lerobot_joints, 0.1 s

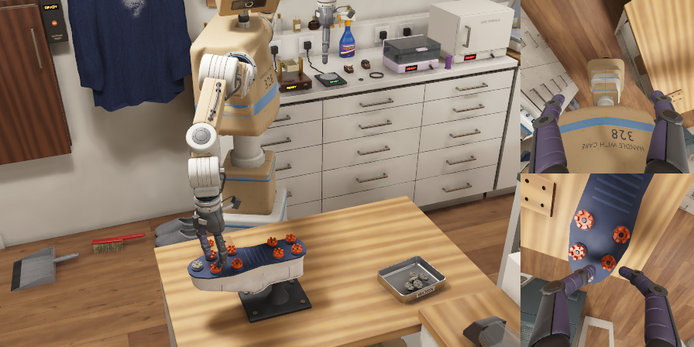R joints 170 60 93 67 14 52 149, 54 -780 1008, 0 0 -100, 69 -73 0, 34, tips 0 -26 146, 0 25 147. L joints 163 -16 -120 77 -39 78 -68, 283 -28 1268, 0 0 -100, 0 -100 0, 126, tips 0 75 146, 0 -74 147. Torso joints 554. Base. Camera 361 -1873 1880, -14 86 -50, 99 14 -4
{"right_j1.pos": 169.6, "right_j2.pos": 60.0, "right_j3.pos": 93.2, "right_j4.pos": 66.9, "right_j5.pos": 14.0, "right_j6.pos": 51.9, "right_j7.pos": 149.4, "right_grip.pos": 27, "right_thumb_x.pos": 0.0, "right_thumb_y.pos": -25.6, "right_thumb_z.pos": 146.4, "right_index_x.pos": 0.0, "right_index_y.pos": 25.1, "right_index_z.pos": 146.8, "left_j1.pos": 162.9, "left_j2.pos": -15.7, "left_j3.pos": -120.4, "left_j4.pos": 77.1, "left_j5.pos": -38.7, "left_j6.pos": 78.0, "left_j7.pos": -67.6, "left_grip.pos": 100, "left_thumb_x.pos": 0.0, "left_thumb_y.pos": 74.6, "left_thumb_z.pos": 146.0, "left_index_x.pos": 0.0, "left_index_y.pos": -74.1, "left_index_z.pos": 146.5, "t1.pos": 553.7, "forward.pos": 0.0, "left.pos": 0.0, "turn_left.pos": 0.0}

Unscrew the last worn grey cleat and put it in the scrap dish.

{"right_j1.pos": 171.0, "right_j2.pos": 59.2, "right_j3.pos": 89.0, "right_j4.pos": 67.4, "right_j5.pos": 17.7, "right_j6.pos": 52.2, "right_j7.pos": 150.3, "right_grip.pos": 27, "right_thumb_x.pos": 0.0, "right_thumb_y.pos": -25.7, "right_thumb_z.pos": 145.9, "right_index_x.pos": 0.0, "right_index_y.pos": 25.3, "right_index_z.pos": 146.3, "left_j1.pos": 162.9, "left_j2.pos": -15.8, "left_j3.pos": -120.4, "left_j4.pos": 77.1, "left_j5.pos": -38.7, "left_j6.pos": 78.0, "left_j7.pos": -67.6, "left_grip.pos": 100, "left_thumb_x.pos": 0.0, "left_thumb_y.pos": 74.6, "left_thumb_z.pos": 146.0, "left_index_x.pos": 0.0, "left_index_y.pos": -74.1, "left_index_z.pos": 146.5, "t1.pos": 553.7, "forward.pos": 0.0, "left.pos": 0.0, "turn_left.pos": 0.0}
